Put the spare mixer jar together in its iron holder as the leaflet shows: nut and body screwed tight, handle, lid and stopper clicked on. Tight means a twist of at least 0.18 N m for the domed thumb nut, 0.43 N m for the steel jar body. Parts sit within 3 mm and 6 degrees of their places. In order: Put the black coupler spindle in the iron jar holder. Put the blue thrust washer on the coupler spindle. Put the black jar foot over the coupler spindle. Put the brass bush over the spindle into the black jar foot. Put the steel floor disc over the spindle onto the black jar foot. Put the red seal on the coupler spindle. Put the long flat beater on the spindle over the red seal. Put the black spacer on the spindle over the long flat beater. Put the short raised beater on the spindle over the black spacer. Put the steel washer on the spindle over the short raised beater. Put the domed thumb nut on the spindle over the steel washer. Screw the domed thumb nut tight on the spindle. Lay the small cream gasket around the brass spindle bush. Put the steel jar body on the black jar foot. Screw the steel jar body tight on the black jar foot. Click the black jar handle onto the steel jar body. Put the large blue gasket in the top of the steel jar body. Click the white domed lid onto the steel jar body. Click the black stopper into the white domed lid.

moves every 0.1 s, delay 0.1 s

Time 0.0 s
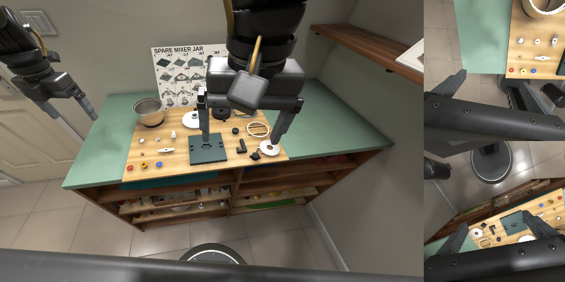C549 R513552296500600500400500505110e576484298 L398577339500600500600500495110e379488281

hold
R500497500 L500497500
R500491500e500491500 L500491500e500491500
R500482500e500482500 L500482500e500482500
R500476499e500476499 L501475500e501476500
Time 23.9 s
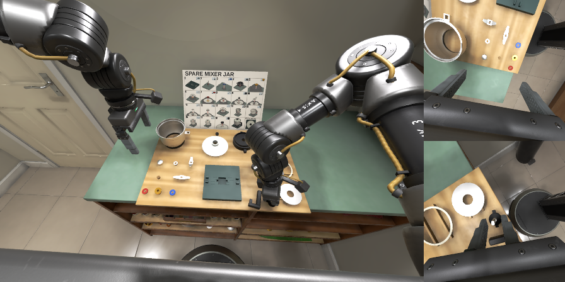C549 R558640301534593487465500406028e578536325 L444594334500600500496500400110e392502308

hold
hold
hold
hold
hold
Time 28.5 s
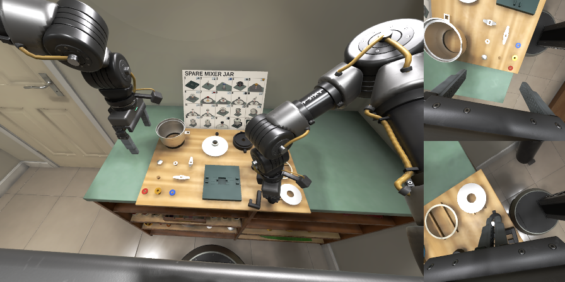C549 R555632303534593488466500406004e576529324 L444594334500600500496500400110e392502308

R443486525500488500500e443483494
R439493527500488500500e438488492
R440497527500488500500e441496491
R446502524500489500500e448504491
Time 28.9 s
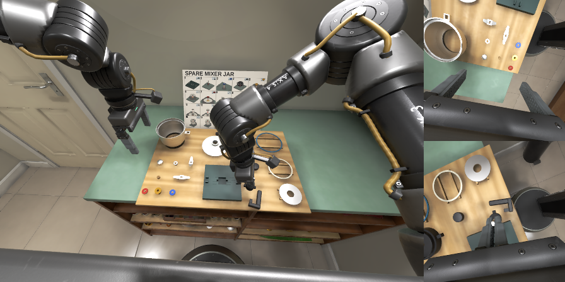C549 R533626312536593493481500402004e555522322 L444594334500600500496500400110e392502307

R456506520501491500500
R469509514501493501500
R481510509501496501500
R492507505501498500500
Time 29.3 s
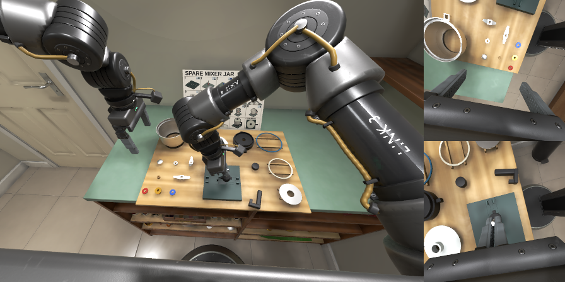C549 R513628321536593498495500400004e535525318 L444594334500600500496500400110e392502307

hold
hold
hold
hold
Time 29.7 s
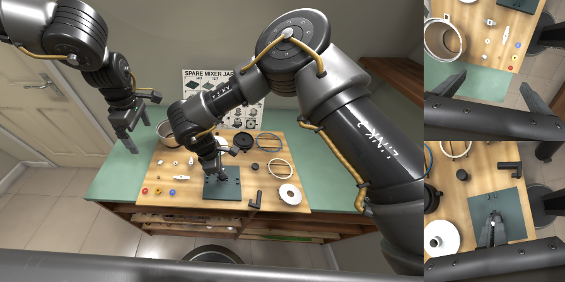C549 R511629322536593499496500400004e534526318 L444594334500600500496500400110e392502307

R501506498506500502500
R501511496511499504500
R501513495513499505500
R500510496512499505500
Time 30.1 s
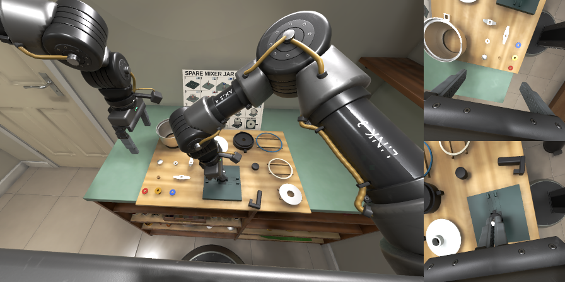C549 R511633321532594511497512401004e535527318 L444594334500600500496500400110e392502307

R500508497507500503500
R500506499503500501500
R500503499
R500501497499500500500
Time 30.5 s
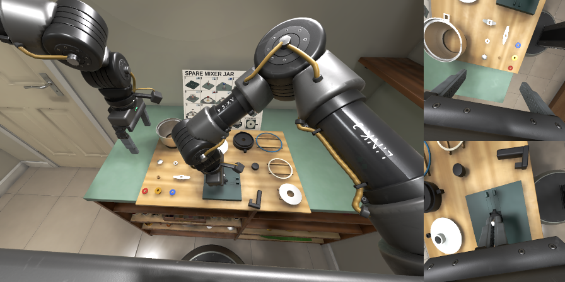C549 R511636320530594517496519402004e534529319 L444594334500600500496500400110e392502307

R502500499494499504500
R504501502490499507500
R505501503488499504500
R504501502490500498500
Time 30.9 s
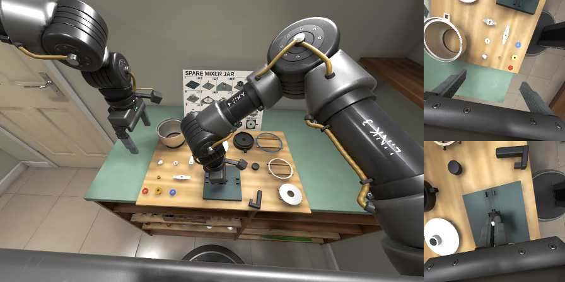C549 R512636321524597507497508400004e542529321 L444594334500600500496500400110e392502307

R500501501493500494500
R498501500495500491500
R498502500497500491500
R498504500499500494500
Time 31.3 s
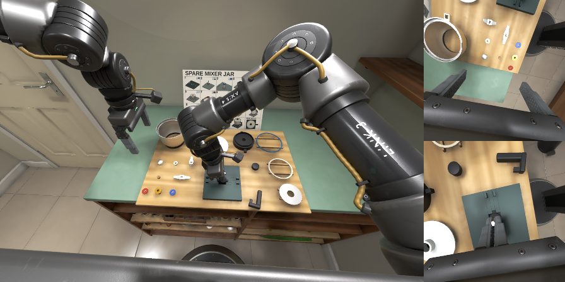C549 R512636322532595499497500400004e539531321 L444594334500600500496500400110e393502307

R499506500499500497500e487503496
R500508500e492504498
R500508500
R500508500
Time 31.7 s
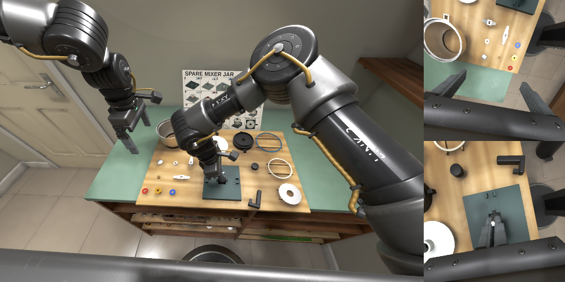C549 R511636322536593499497500400004e533531320 L444594334500600500496500400110e392502308

hold
hold
R500499500
R500490500
R500483500
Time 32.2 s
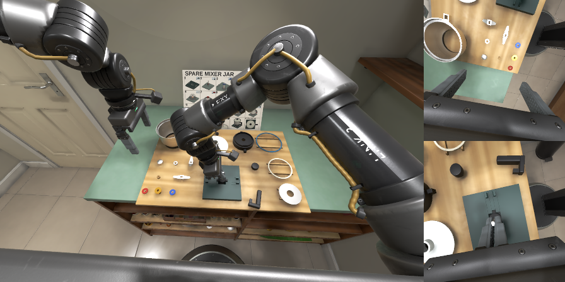C549 R511635322536593498497499400004e533531319 L444594334500600500496500400110e392502308

R500482500
R500488500
hold
hold
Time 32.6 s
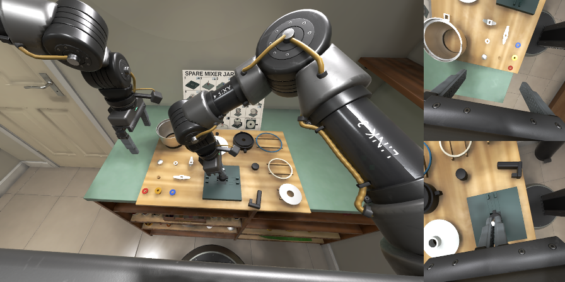C549 R511630322536593498497500400004e534526318 L444594334500600500496500400110e392502308

hold
R501506498506500502500
R501511496512500504500
R501512495514500505500
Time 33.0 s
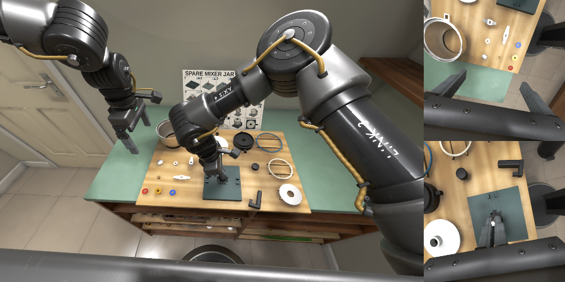C549 R512631322535594503497505400004e535527318 L444594334500600500496500400110e392502307

R500510496512500504500
R500508497508500502500
R500506499
R500503498
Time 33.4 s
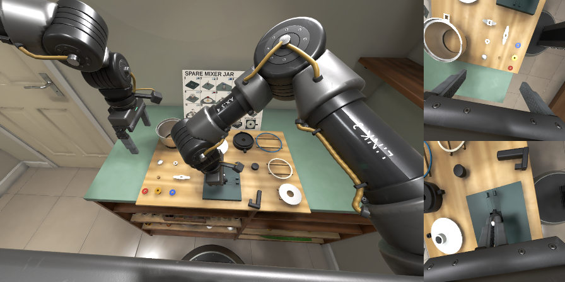C549 R511635320530594517496519402004e534529319 L444594334500600500496500400110e392502308

R501501497499500501500
R502501499494500504500
R504501503489499507500
R504501503488499504500
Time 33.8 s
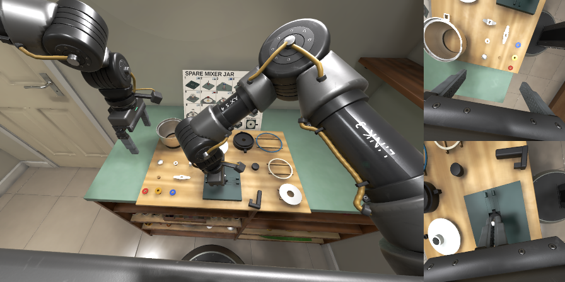C549 R512636320527595513496514401004e537529320 L444594334500600500496500400110e392502308

R504501502491499499500
R500501501493500494500
R498501501495500491500
R498502500497500491500
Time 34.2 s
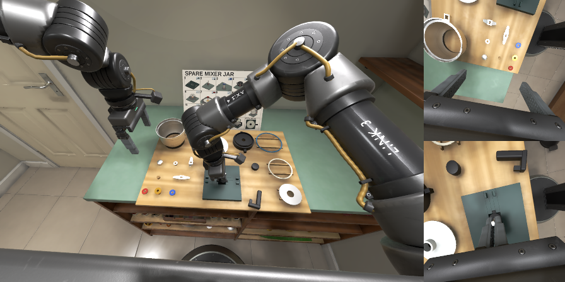C549 R512636321529596500496501400004e541531321 L444594334500600500496500400110e392502307

R499504500499500494500
R499506500499500497500e487504496
R500508501
hold
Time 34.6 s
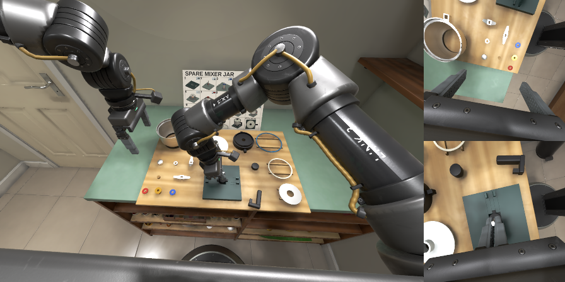C549 R511636322536593499496500400004e534531320 L444594334500600500496500400110e392502308

hold
hold
R500499500
R500490500
R501483500
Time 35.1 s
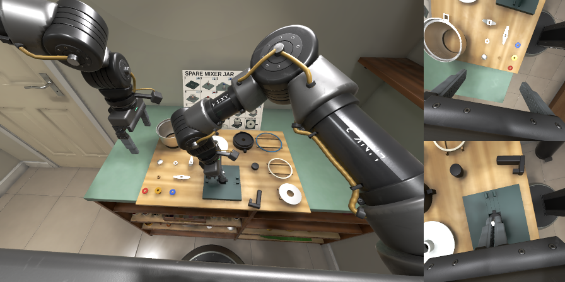C549 R511636322536593498496499400004e533531319 L444594334500600500496500400110e392502308

R500481500
R500488499
hold
hold
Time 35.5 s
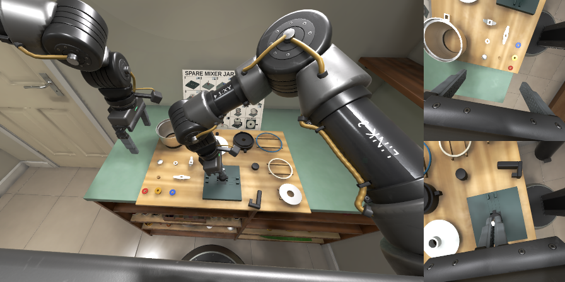C549 R511629322536593498496500400004e535526318 L444594334500600500496500400110e392502308

hold
R501506499506500501500
R501511497512500503500
R500512495514500505500
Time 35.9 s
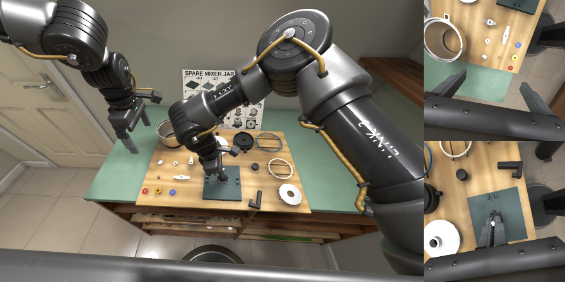C549 R512630322536593501496502400004e535527318 L444594334500600500496500400110e392502307

R500510496512500505500
R500508498507500503500
R500507499503500501500
R500504498
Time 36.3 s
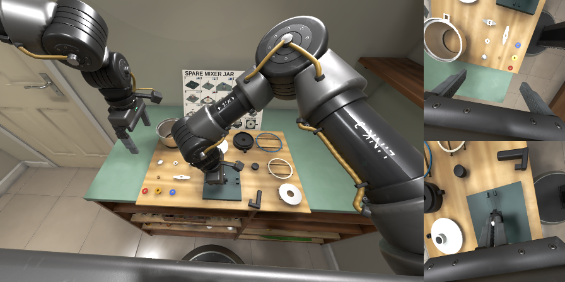C549 R512635321530594516496518402004e534529319 L444594334500600500496500400110e392502308

R500501497499500500500
R502501499494499504500
R504501503490499507500
R504501503489499504500e523499507
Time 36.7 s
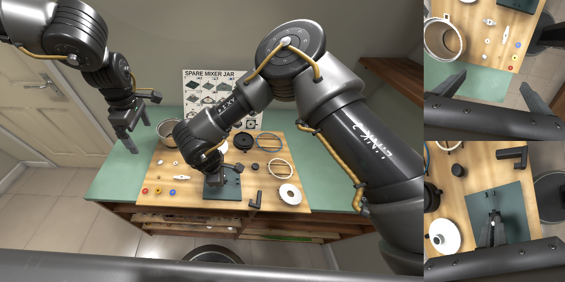C549 R512636320529595515496516401004e537529320 L444594334500600500496500400110e392502308

R504501503490499498500e503500501
R500500502493500494500
R498501501495500491500
R498502500497500491500
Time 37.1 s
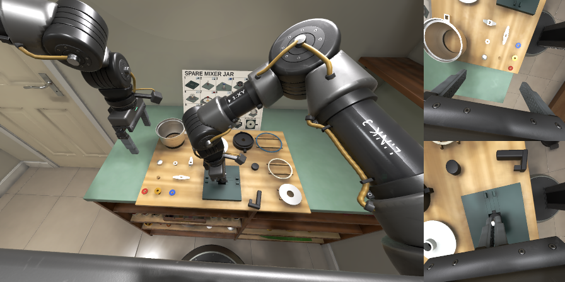C549 R512636321527596501497502400004e540530321 L444594334500600500496500400110e392502307

R499504500499500494500
R499506500500500497500
R500508501
hold
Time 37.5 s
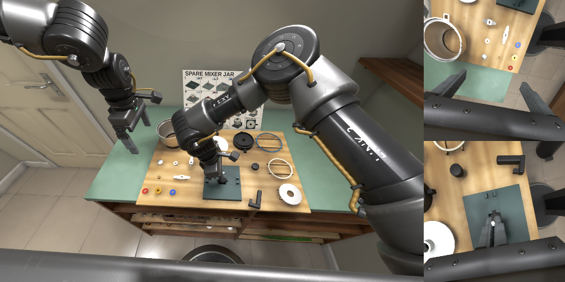C549 R511636322536593499497500400004e533531319 L444594334500600500496500400110e392502308

hold
hold
R500499501
R500490501
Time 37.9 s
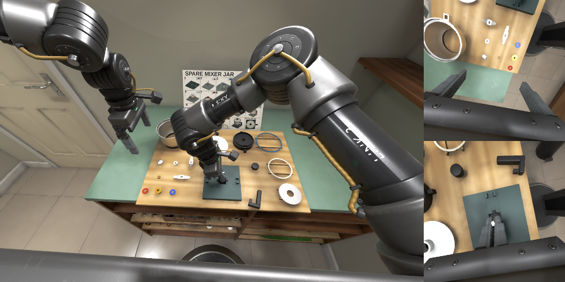C549 R511636322536593499497500400004e533531320 L444594334500600500496500400110e392502308

R500483501
R500482499
R501488499
hold
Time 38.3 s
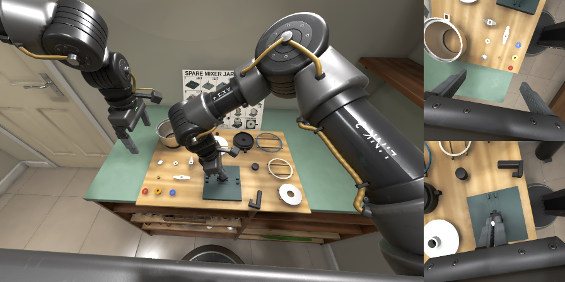C549 R511630322536593499497500400004e534527318 L444594334500600500496500400110e392502308

hold
hold
hold
R500506499
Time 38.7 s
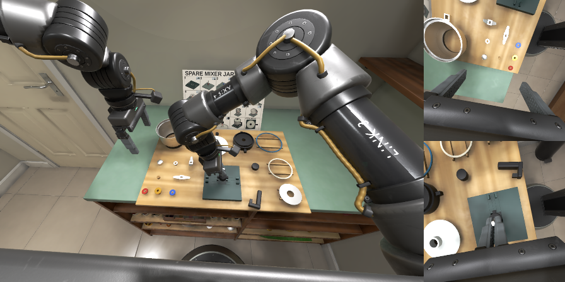C549 R511630322536593499497500400004e534526318 L444594334500600500496500400110e392502307

R500511499
R500513499
R500511500
R500507501
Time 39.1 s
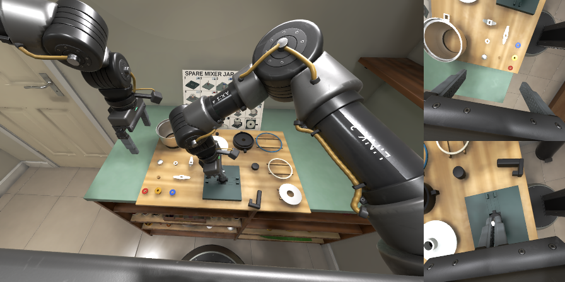C549 R511634322536593499497500400004e534529319 L444594334500600500496500400110e392502308

hold
hold
hold
R500500498
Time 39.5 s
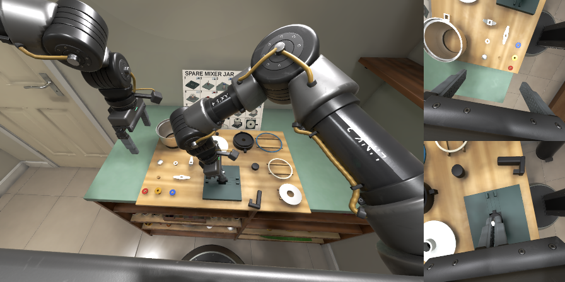C549 R511635322536593499497500400004e533531319 L444594334500600500496500400110e392502308

R499500498500501500500
hold
hold
hold
R502500500500500502500
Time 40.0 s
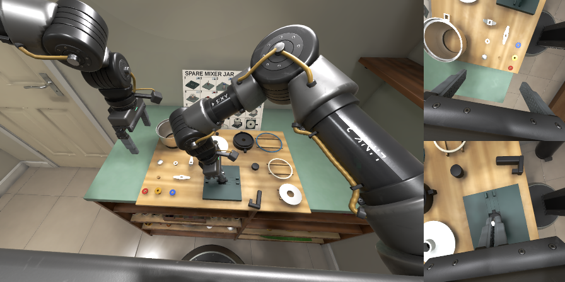C549 R511635322536593499496500400004e533531319 L444594334500600500496500400110e392502307

R502500499500499505500
R502501499500499506500
R502501499500500506500
R502501500
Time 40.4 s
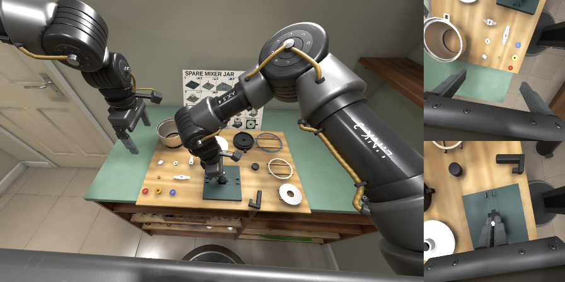C549 R512635321531595499497500400004e538530320 L444594334500600500496500400110e392502307

hold
R500501501
hold
R500501502
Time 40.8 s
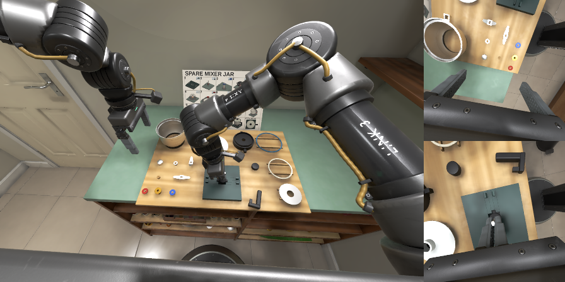C549 R512635322528596499496500400004e540530321 L444594334500600500496500400110e392502308

hold
R500501502
R500501502
R501501502
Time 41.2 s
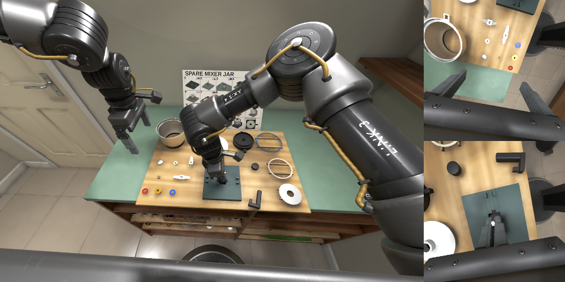C549 R512635322529596498496499400004e540531321 L444594334500600500496500400110e392502308

hold
R502500499
R502500499
hold
